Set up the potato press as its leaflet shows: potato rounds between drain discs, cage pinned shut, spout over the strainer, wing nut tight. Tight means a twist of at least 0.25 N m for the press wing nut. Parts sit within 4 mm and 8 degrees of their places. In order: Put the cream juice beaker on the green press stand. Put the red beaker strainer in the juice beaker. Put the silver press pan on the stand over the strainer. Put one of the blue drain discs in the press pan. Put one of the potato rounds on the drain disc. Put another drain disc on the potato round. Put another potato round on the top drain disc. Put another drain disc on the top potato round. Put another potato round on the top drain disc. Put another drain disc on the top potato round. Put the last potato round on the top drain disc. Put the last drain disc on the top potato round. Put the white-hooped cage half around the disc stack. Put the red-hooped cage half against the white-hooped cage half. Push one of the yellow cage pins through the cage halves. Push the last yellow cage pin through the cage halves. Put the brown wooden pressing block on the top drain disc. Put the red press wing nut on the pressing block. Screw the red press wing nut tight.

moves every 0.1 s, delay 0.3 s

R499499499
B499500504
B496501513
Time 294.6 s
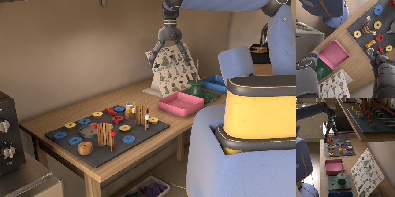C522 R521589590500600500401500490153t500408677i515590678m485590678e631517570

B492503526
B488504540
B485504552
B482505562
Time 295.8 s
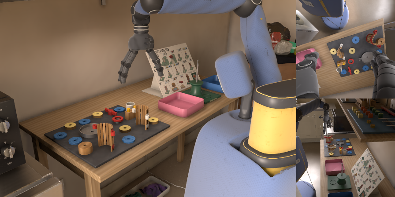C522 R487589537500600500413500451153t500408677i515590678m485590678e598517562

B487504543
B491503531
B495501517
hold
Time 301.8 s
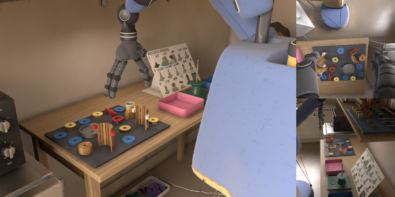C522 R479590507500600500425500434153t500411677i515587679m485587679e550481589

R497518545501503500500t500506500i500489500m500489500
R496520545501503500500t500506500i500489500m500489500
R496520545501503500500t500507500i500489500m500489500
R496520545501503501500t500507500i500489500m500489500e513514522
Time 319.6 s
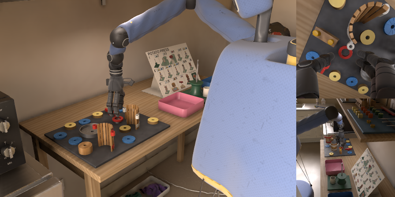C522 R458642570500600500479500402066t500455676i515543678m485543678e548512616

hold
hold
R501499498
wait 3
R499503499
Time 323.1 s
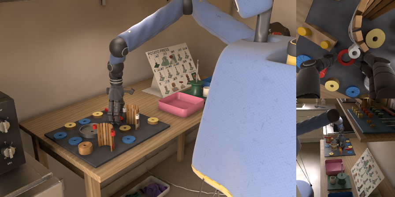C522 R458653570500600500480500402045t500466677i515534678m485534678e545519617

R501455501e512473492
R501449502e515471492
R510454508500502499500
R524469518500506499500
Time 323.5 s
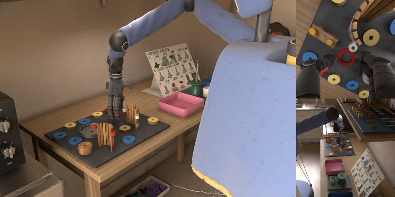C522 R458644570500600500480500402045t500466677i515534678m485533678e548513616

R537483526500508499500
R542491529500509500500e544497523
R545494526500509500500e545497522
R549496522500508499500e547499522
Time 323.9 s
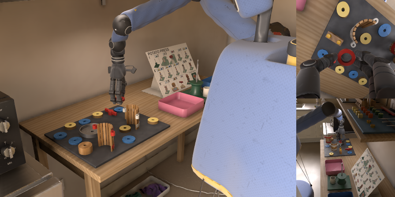C522 R463627574500600500477500403045t500466677i515534678m485533678e558503617

R550499519500506499500e546502521
R549501519500506499500e546504519
R547500520500507499500e547504517
R546499522500507499500e548505515
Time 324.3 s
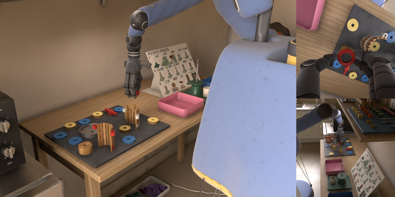C522 R481624586500600500465500406045t500466677i515534678m485533678e577502626

R547500523500506499500e549506514
R548501521500506499500e550508513
R548501520500506499500e551509511
R547500519500507499500e551509509
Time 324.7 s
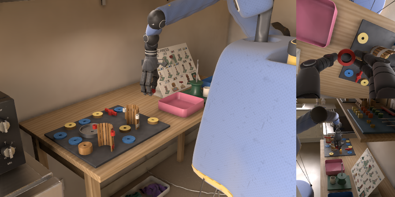C522 R501624595500600500457500410045t500466677i515534678m485533678e598503634

R547500520501507499500e552510507
R548500520501506499500e554512505
R549500521500506499500e556513503
R548498522500506499500e556514501
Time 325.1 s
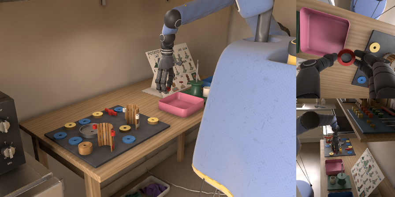C522 R521625605500600499448499414045t500466677i515534678m485533678e620506638

R544498525501506499500e552515499
R542501529501505499500e550519499
R539501532500504499500e546519498
R537501533500504499500e544520497
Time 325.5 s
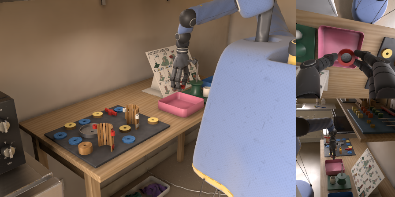C522 R541626614500600500441499419045t500466677i515533678m485533678e643511640

R537502534501503499500e541521495
R536502535501503499500e539521495
R536503535501503499500e537522494
R535503534501503499500e534521494
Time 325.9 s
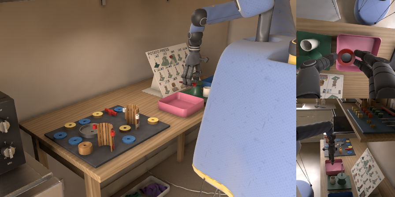C522 R558627628500600499436499423045t500466677i515533678m485533678e664518639

R533504531501503499500e530521494
R530503530501503499500e527518494
R524505524e519514495
R515509517501502499500e511510498
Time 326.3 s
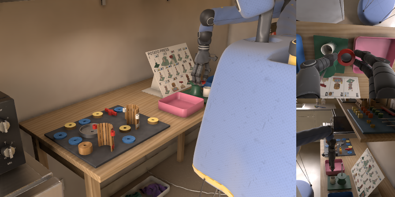C522 R574629642500600499433499426045t500466677i515533678m485533678e680527636

R506509508
R501504503
hold
hold
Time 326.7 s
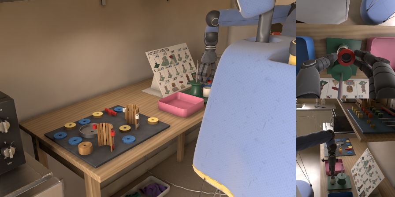C522 R584632653500600499430499428045t500466677i515533678m485533678e689533634

R500498499501500500500
hold
R500499499
R501501499
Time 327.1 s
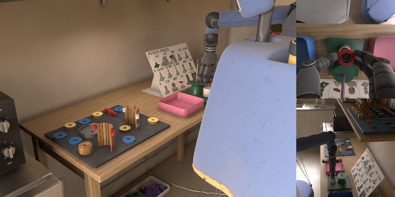C522 R584633654500600499430500429045t500466677i515533678m485533678e689534634

R502503499
R502505500
R501507501
R500508500
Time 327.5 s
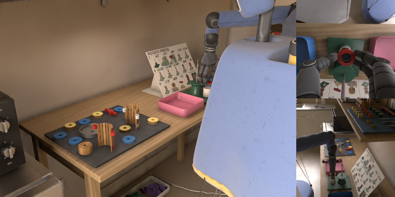C522 R584634654500600500430500429045t500466677i515533678m485533678e689534634

R500509499
R500508498
R500506498
R500504499
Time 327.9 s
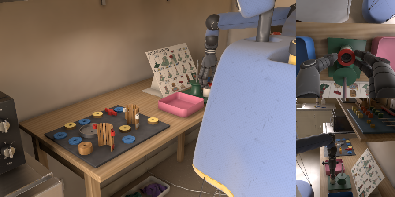C522 R585637655501600500430500429045t500466677i515533678m485533678e689536635

R501502499
hold
hold
R499498499
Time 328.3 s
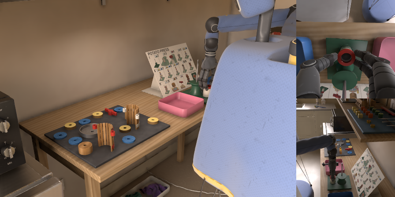C522 R585640655501600500430500429045t500466677i515533678m485533678e689537636

hold
hold
hold
Rt500506499i500495499m500495499
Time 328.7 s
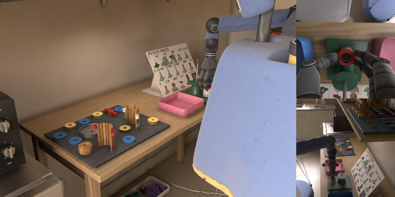C522 R585641655500600500430500429045t500466677i515533678m485533678e689537635

Rt500501500i500499500m500499500
Rt500498500i500502500m500502500
Rt500497500i500503500m500503500
Rt500497500i500504500m500504500
Rt500492500i500508500m500507500
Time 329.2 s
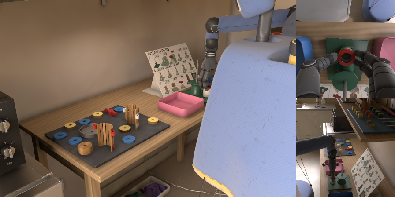C522 R585641655500600500430500429047t500465677i515534678m485534678e689537636

Rt500492500m500507500
hold
hold
hold
Ri500501500
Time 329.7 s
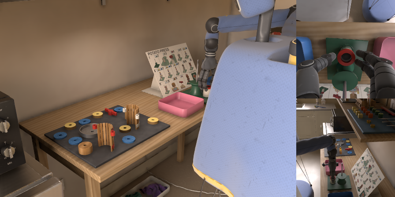C522 R585641655500600500430500429061t500458677i515541678m485540678e689537636

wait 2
R500490498t500492500i500508500m500508500
R499480498t500484500i500516500m500517500e502493497
R499468497t500477500i500524500m500524500e502486494
R496462494500499500500t500478500i500522500m500522500e499479493
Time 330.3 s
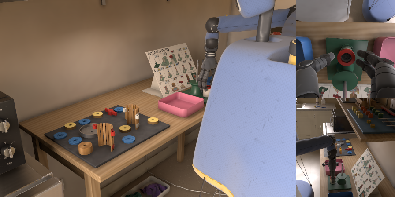C522 R585641655500600500430500429066t500455677i515543678m485543678e689537636

R483468484500497500500e487475497
R469480473500495499500m500507499e473473504
R460491466500494499500e465477507
R458494464500494500500e464479508
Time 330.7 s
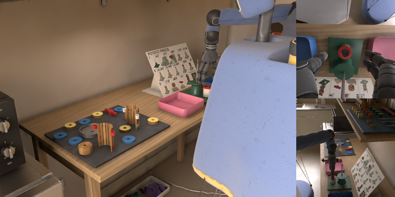C522 R584628653500600500431500428115t500431677i515567679m485567679e689532633

R458494463499494501500e463481507
R459493464499494501500e462481506
R457495464499490501500e461484505
R457497466499487502500e463488505
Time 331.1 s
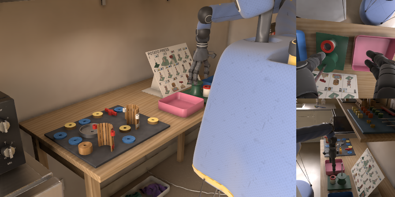C522 R568624640501600501437502423122t500427677i515571678m485572678e675520635

R456497469499484504500e465490505
R457496470500483504500e466491504
R458497470500483504500e466492503
R459498470500483504500e466494502
